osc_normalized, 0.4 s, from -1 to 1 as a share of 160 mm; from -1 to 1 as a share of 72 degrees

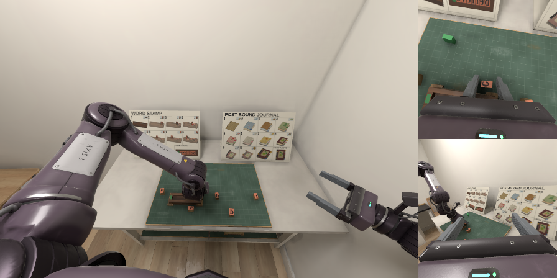R 468 -235 1075, 51 86 -8, 86 -51 -5, 110. L 466 193 844, 51 20 -84, 35 -94 0, 40. Base. Camera 136 25 1475, 72 23 -66, 30 -95 0

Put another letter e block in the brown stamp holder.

[0.000, 0.000, 0.000, 0.000, 0.000, 0.000, -1.00, 0.000, -0.002, -0.022, 0.000, 0.000, 0.000, 1.00, 0.000, 0.000, 0.000]
